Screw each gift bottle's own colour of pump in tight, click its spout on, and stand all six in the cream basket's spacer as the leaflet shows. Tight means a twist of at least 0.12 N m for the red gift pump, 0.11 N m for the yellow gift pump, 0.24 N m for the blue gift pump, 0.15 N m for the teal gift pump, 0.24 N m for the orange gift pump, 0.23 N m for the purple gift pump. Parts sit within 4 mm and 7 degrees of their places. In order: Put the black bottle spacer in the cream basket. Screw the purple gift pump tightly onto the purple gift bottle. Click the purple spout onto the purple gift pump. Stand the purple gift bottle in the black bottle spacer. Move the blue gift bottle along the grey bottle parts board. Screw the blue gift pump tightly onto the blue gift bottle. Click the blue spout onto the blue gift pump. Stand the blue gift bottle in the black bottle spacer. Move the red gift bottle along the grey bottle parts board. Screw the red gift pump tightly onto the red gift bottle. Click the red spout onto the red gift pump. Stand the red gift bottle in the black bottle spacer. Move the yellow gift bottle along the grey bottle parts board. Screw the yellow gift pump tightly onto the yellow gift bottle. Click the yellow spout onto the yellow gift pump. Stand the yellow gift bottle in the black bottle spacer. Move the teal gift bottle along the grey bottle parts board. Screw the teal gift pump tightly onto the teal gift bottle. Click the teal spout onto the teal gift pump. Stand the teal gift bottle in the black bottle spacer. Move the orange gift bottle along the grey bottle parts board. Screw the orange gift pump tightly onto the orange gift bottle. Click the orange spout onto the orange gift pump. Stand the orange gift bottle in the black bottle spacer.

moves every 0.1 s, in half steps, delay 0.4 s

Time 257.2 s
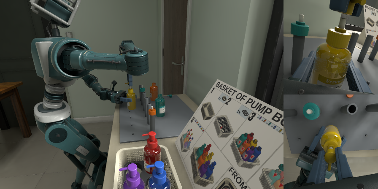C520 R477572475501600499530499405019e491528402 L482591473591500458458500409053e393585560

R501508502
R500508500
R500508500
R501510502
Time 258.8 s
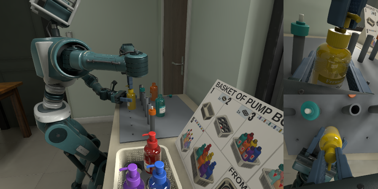C520 R477576475501600499532499405019e491529402 L482591473591501458458499409053e393585560

hold
hold
R500496500
hold
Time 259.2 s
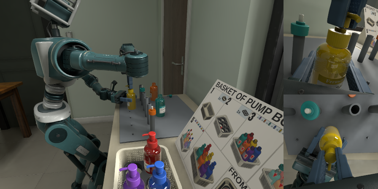C520 R477576475501600499532499405019e491530402 L482591473591501458458499409053e393585560

hold
R501498502
R501500502500500500523
hold
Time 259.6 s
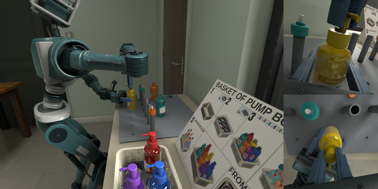C520 R477575475501600499532499405019e491529402 L482591473591501458458499409053e394585560

R500500500
hold
hold
hold
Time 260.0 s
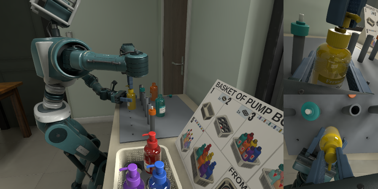C520 R477575475501600499532499405025e491529402 L482591473591501458458499409053e393585560

R499502498500502500500
R499504498500506500500
R500506500500510500500
R500512500500516500500
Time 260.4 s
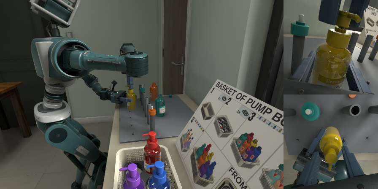C520 R477575475501600499532499405042e491529402 L482591473591500458458500409053e393585560

R500516500500520500500
R500518500500522500500e500498496
R500518500500524500500
R500514500500520500500
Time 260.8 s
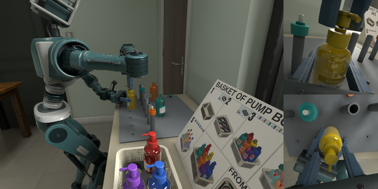C520 R477576475501600499526499404042e490530402 L482591473591500458458500409053e393585560

R499512498500516500500
R500510500500512500500
R500508500500510500500
hold
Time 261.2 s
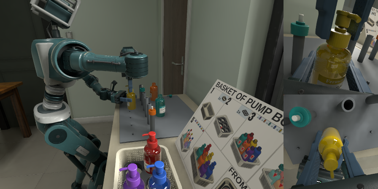C520 R477580475501600499510499400042e490530401 L481591473591500458458500409053e394586560

R500502500
hold
hold
R500500500500500500460
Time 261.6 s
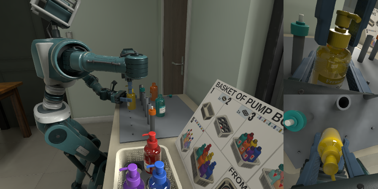C520 R477582475500600499501499400042e490531401 L481591473591500458458500409053e394586560

R500500500500500500460
R500500500500500500462
hold
L500500500500500500527
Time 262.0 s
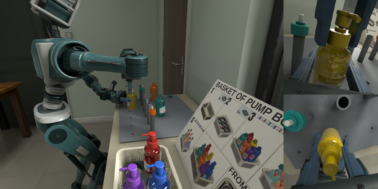C520 R477582475500600499501499400041e490531401 L481591473591500458458499409053e394586560

hold
hold
hold
hold
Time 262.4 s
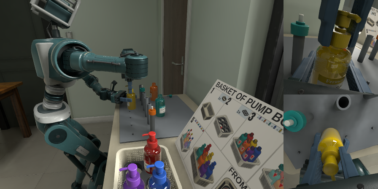C520 R477582475501600499501499400031e490531401 L481591473591500458458500409053e394586560

hold
R500498500
R500486500
R500472500
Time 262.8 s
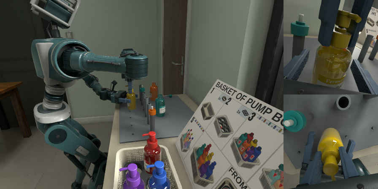C520 R477582475500600499501499400031e490531401 L482591473591500458458500409080e394586560

R498456501
R500442500
R502426499
R504416498
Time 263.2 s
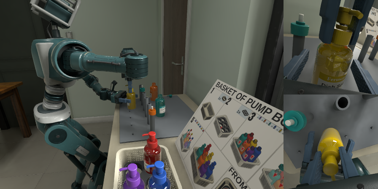C520 R477581475500600499501499400031e490531401 L482591473591500458458500409080e394586560

R505412496
R504414489500498500500
R504436462
R508458434
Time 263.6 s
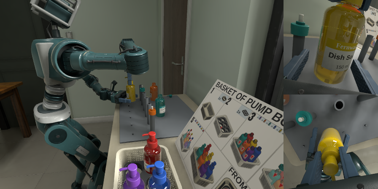C520 R477567474501600499501499400031e491527402 L482591473591500458458500409080e394586560

R513482418
R514494415
R510500412500498500500
R506500412
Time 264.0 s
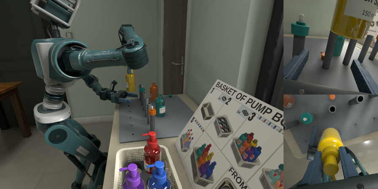C520 R478552469501600499502499400031e490521401 L482591473591500458458499409080e394586560

R505500411
R508500412
R508500412
R508498412
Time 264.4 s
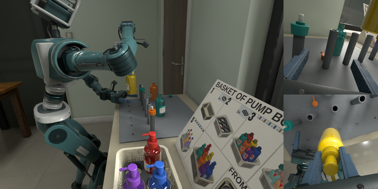C520 R480550450501600500503500400031e479523383 L482591473591500458458500409080e394586560

R508496412498498501500
R510494411e416496461
R515488412e418480469
R520482414499500498500e424466477
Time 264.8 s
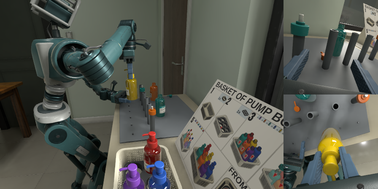C520 R481550431501600500503500400031e461525367 L482591473591500458458500409080e394586560

R524480417e430458485
R524480417499498498500e436450491
R524478417e445446498
R523474415e451438504
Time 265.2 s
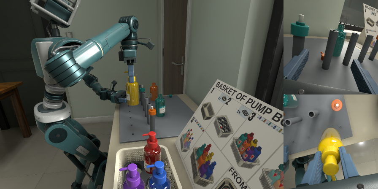C520 R484549412500600500504500400031e443523359 L482591473591500458458500409080e393585560

R523478415e459436511
R524480417500498500500e466432517
R526482416e481448516
R525484414
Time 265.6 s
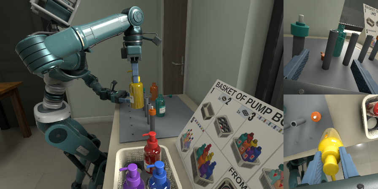C520 R489544394501600500505500400031e429513357 L482591473591500458458500409080e393585560

R521488412
R517494412497498499500
R513498413
R513502413500498500500e512486505
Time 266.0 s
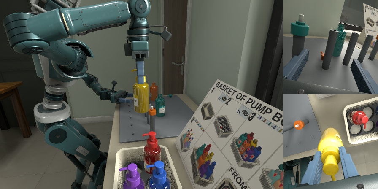C520 R494540376500600500506500400031e422500360 L481591473591500458458500409080e394586560

R515502412
R515502412 L500500500
R516514419497498499500
R515530430
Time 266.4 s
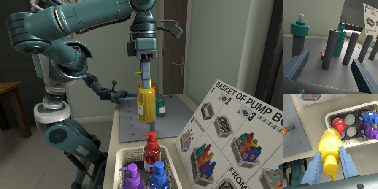C520 R497539357501600500507500400031e424500360 L481591473591500458458500409080e394586560

R510556457
R505578487
R501584502
R497578504
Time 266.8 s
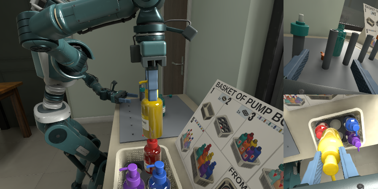C520 R500541339501600500508500400031e429499361 L482591473591501458458500409080e394586560

R498570501
R498560501
R500548500
R500540500
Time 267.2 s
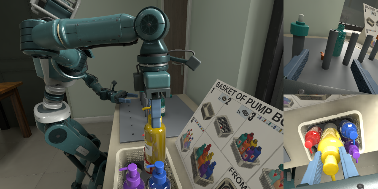C520 R501557335501600499508499400031e430504359 L482591473591501458458500409080e394586560

R500532500
R500520500
R500510500
hold
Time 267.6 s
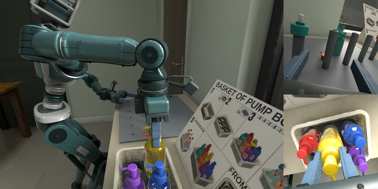C520 R501570335501600499508499400031e430507359 L482591473591500458458500409080e394586560

hold
hold
hold
R498502501
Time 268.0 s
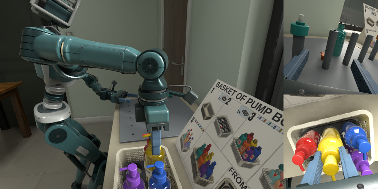C520 R501574335501600499508499400031e430508358 L482591473591500458458500409080e394586560

R500504500
R500508500
R500512500
R501516502
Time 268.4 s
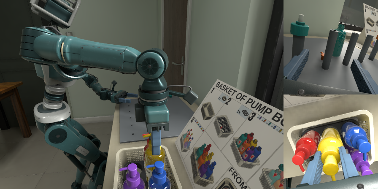C520 R501574335501600499508499400031e430508358 L482591473591500458458500409080e394586560

R501520502
R500520500e503514496
R499520498
R501518497
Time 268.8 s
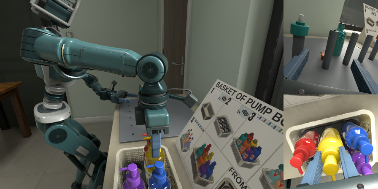C520 R501576335501600499508499400031e430509358 L482591473591500458458500409080e394586560

R500514500
R501510502
R500508500
R500504500
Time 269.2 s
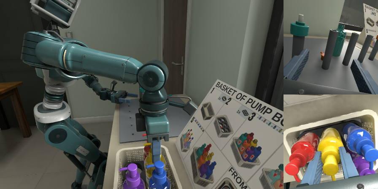C520 R501581335501600499508499400031e431511358 L482591473591500458458500409080e394586560

hold
hold
R500500500
hold
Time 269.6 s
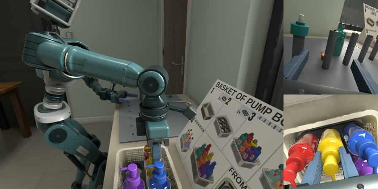C520 R501583335501600499508499400031e431512358 L482591473591500458458500409080e394586560

hold
hold
R500500500500500500515
R500502500500500500511
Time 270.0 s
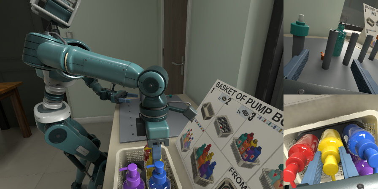C520 R501584335501600499508499400031e431512358 L482591473591500458458500409080e394586560

hold
hold
hold
hold
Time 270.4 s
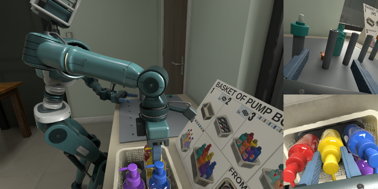C520 R501584335501600499508499400040e431512358 L481591473591500458458500409080e394586560

hold
hold
R500488500
R498472501
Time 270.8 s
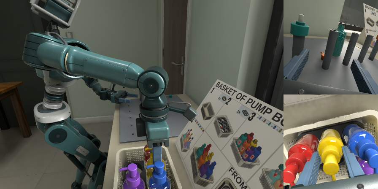C520 R501584335501600499508499400042e431512358 L481591473591500458458500409080e394586560

R499456503
R497444504
R496430506501502502500
R498424514501504502500
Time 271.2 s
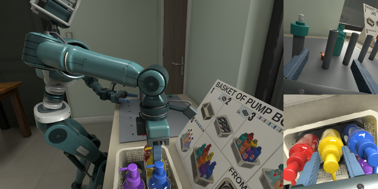C520 R501582335501600499508499400042e431511358 L482591473591500458458500409080e394586560

R502440541500506500500
R508468570500506500500e489490501
R512488588500506500500
R513498590500506500500
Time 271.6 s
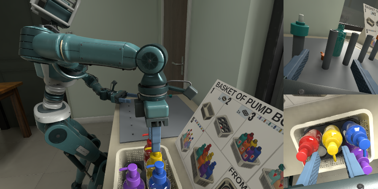C520 R501569336500600499507499400042e430508358 L482591473591500458458500409080e394586560

R511500590500506500500
R513496590502506499500
R514498591503506501500
R513502590503506501500
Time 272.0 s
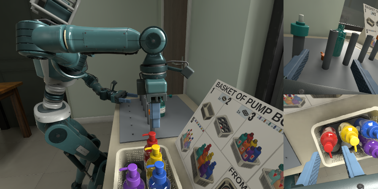C520 R502563351501600499503499400042e428504359 L482591473591500458458500409080e393585560

R510502593500506500500e529508504
R507500592500506500500
R509500591500506500500
R511500590502506499500
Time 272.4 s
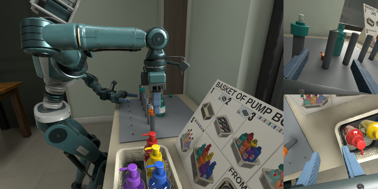C520 R505562370500600499498499400042e431503360 L481591473591500458458500409080e393585560

R515504589502506499500
R516508588501506502500
R515510590501504502500
R515510593500504500500
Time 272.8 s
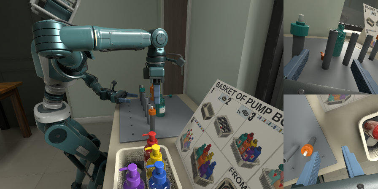C520 R508562390501600499494499400042e438505361 L481591473591500458458500409080e394586560

R515508593502506499500
R517506590502506499500
R517506590500504500500
R516508592500504500500
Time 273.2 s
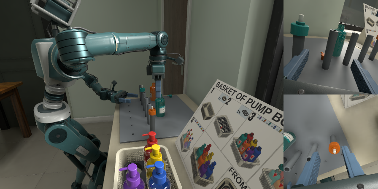C520 R511564409500600499490499401042e450510363 L482591473591500458458500409080e394586560

R515508590500506500500
R513506581e559552565
R510510571500504500500
R508518556500504500500
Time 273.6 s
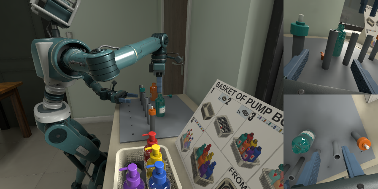C520 R515565429500600499486499401042e466524371 L481591473591500458458500409080e394586560

R502528532e512506516
R501534511502502499500
R500530500
R499524498
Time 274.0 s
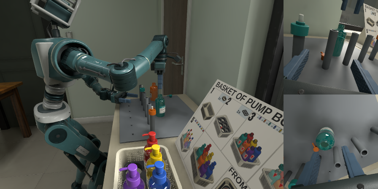C520 R517567445500600499482499402042e479536384 L481591473591500458458500409080e394586560

hold
R500504500
R500500500
hold
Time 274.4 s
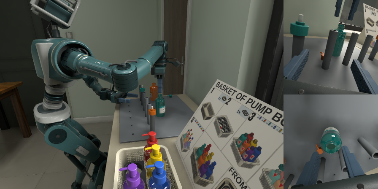C520 R518574448500600500481500402042e480538386 L481591473591500458458500409080e394586560

R500500500
R500506500
R500514500
R500522500
